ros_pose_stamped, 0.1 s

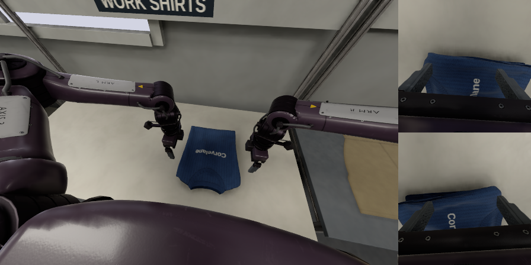R 422 -161 178, 0 0 -100, -100 -2 0, 110. L 419 183 179, 1 0 -100, 100 2 1, 110. Base. Head 11 54. Camera 128 14 722, 57 11 -81, 19 -98 0
right_pose: {position: {x: 0.4224, y: -0.1608, z: 0.1777}, orientation: {x: -0.714, y: 0.700, z: 0.000, w: 0.001}}
right_gripper: {position: 0.1100}
left_pose: {position: {x: 0.4191, y: 0.1827, z: 0.1794}, orientation: {x: 0.699, y: 0.716, z: 0.004, w: 0.002}}
left_gripper: {position: 0.1098}
base: {forward: 0.0000, left: 0.0000, turn_left: 0.000}
head: {pan: 0.191, tilt: 0.942}

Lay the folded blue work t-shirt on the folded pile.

right_pose: {position: {x: 0.3959, y: -0.1822, z: 0.1732}, orientation: {x: -0.715, y: 0.700, z: 0.001, w: -0.001}}
left_pose: {position: {x: 0.3919, y: 0.2019, z: 0.1748}, orientation: {x: 0.701, y: 0.713, z: 0.003, w: 0.001}}
base: {forward: 0.0000, left: 0.0002, turn_left: 0.000}
